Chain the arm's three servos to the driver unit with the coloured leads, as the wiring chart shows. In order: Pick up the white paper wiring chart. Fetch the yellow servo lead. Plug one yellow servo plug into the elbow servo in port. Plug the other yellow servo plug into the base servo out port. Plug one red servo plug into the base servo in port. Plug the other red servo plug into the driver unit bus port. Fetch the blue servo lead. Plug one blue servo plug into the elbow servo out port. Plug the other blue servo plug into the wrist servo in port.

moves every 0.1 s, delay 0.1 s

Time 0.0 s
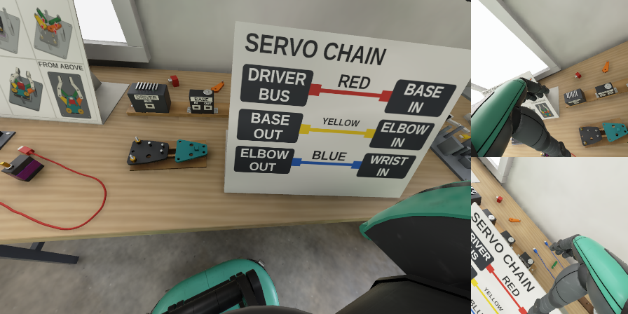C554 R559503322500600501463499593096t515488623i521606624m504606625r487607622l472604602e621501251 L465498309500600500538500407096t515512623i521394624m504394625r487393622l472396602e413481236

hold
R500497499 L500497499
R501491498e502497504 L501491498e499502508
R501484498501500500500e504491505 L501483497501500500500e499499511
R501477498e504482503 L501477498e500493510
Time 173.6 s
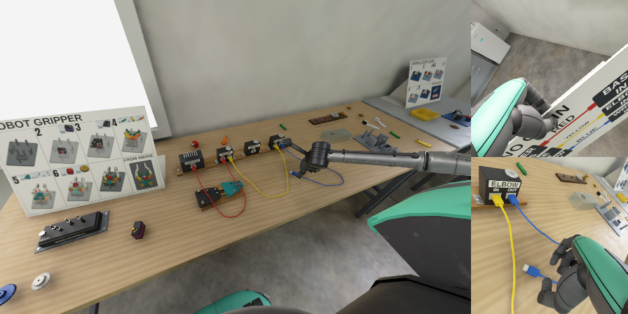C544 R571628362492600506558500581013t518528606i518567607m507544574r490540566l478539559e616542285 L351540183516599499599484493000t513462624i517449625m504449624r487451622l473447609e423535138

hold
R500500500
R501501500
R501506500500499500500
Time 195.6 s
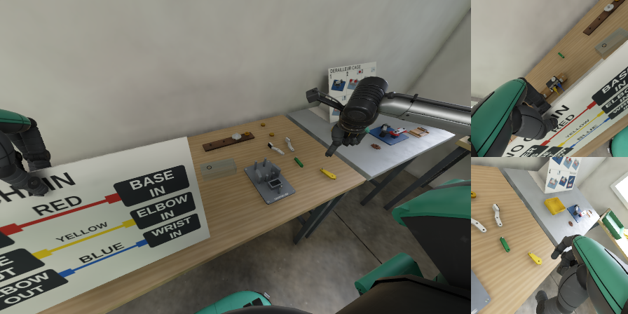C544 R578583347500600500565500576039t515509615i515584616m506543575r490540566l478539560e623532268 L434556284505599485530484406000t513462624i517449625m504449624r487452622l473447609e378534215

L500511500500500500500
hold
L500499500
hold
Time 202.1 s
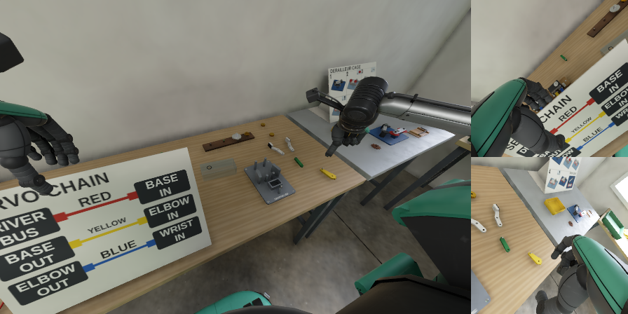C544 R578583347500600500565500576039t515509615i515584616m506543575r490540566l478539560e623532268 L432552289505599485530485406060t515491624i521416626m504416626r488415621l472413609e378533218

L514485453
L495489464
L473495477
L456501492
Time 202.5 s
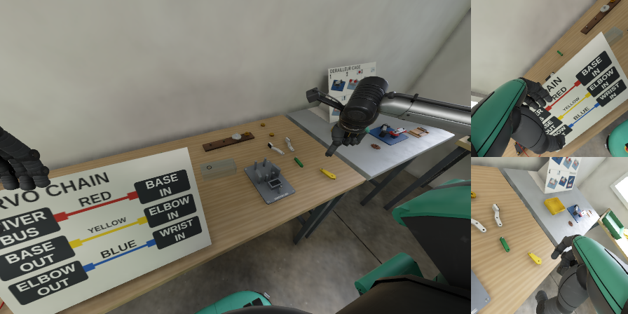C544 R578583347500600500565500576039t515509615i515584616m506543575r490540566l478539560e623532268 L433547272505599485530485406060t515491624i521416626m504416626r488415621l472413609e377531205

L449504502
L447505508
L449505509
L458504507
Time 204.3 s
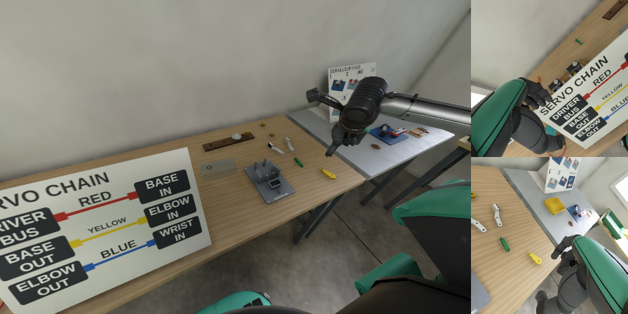C544 R578583347500600500565500576039t515509615i515584616m506543575r490540566l478539560e623532268 L402550274505599484529484406060t515491624i521416626m504416626r488415621l472413609e380533186

done
